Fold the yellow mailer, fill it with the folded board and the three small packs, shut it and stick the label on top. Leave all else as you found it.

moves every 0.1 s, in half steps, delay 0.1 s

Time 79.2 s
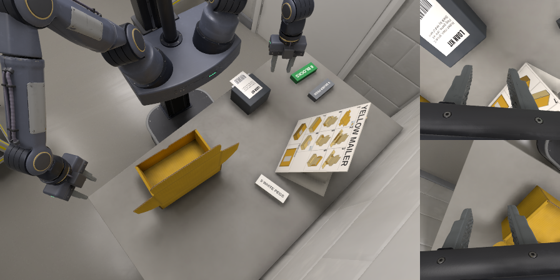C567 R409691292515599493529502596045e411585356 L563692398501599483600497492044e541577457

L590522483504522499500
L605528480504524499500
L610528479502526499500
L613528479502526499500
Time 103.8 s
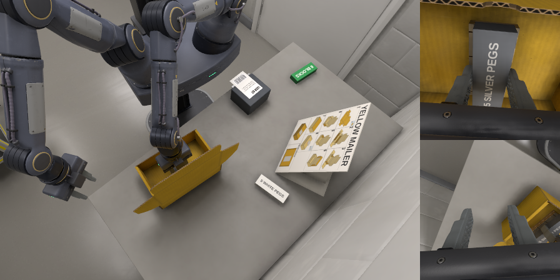C567 R409691292515599493529502596045e411585357 L471732318510598486582500557041e470625387

hold
hold
hold
L499484506
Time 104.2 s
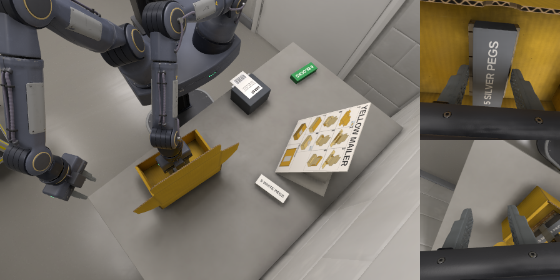C567 R409691292515599493529502596045e411585357 L472732317510598486582500557053e470626387

L498466507
L498436510
L501416517500498500511e500446534
L520416533500490500500e501438541
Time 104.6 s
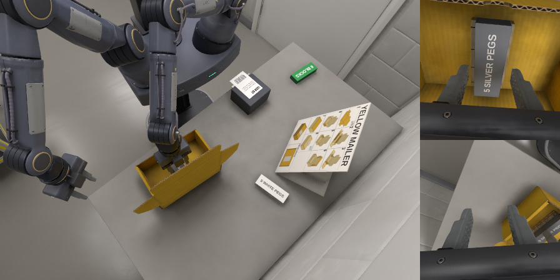C567 R409691292515599493529502596045e411585357 L471720319510598486582500557053e470617392

L544434549500480500500e506440542
L571456563500472500500e513442541
L591476572500466500500e518450534
L602486579500460500500e522454529
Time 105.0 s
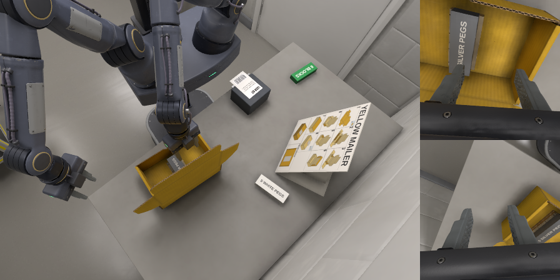C567 R409691292515599493529502596045e411585357 L482711330512598487572500569064e472607399

L603488580500460500500e523458525
L605490582502460499500
L602492579502462499500
L607496578502464499500
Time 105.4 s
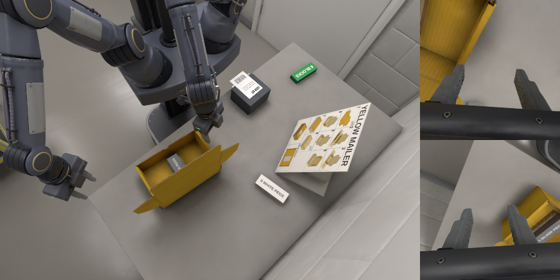C567 R409691292515599493529502596045e411585357 L504709346515598491549500587064e477597405

L608500574500466500500
L610504572500468500500
L608504574500468500500
L606504573502468499500
